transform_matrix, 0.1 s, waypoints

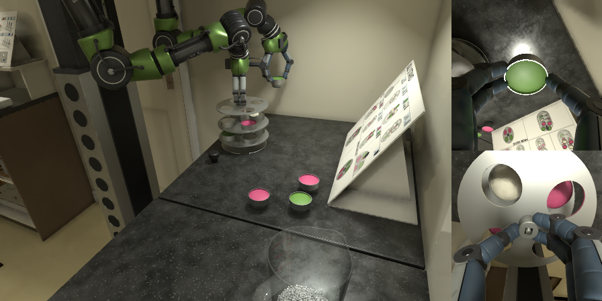R 388 106 1024, 0 -3 -100, 28 -96 3, 12, tips 0 -15 144, 12 15 145, -12 13 146. L 450 307 1049, 7 -6 -100, 69 73 1, 45, tips 0 32 145, 12 -30 146, -12 -30 146. Base. Camera 771 -762 1353, -41 78 -48, 90 43 -7
right matrix: 0.960 0.280 0.001 0.388 0.280 -0.960 -0.028 0.106 -0.007 0.028 -1.000 1.024; gripper: 0.012; thumb: 0.000 -0.015 0.144; index: 0.012 0.015 0.145; middle: -0.012 0.013 0.146
left matrix: -0.722 0.688 0.073 0.450 0.685 0.726 -0.058 0.307 -0.093 0.008 -0.996 1.049; gripper: 0.045; thumb: 0.000 0.032 0.145; index: 0.012 -0.030 0.146; middle: -0.012 -0.030 0.146
base: 0.000 0.000 0.000

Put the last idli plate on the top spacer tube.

right matrix: 0.960 0.280 0.005 0.388 0.280 -0.959 -0.036 0.107 -0.005 0.036 -0.999 1.015; gripper: 0.001; thumb: 0.000 0.002 0.137; index: 0.012 0.002 0.140; middle: -0.012 -0.003 0.139
left matrix: -0.722 0.688 0.073 0.450 0.685 0.726 -0.058 0.307 -0.093 0.009 -0.996 1.049; gripper: 0.031; thumb: 0.000 0.020 0.143; index: 0.012 -0.022 0.144; middle: -0.012 -0.021 0.144
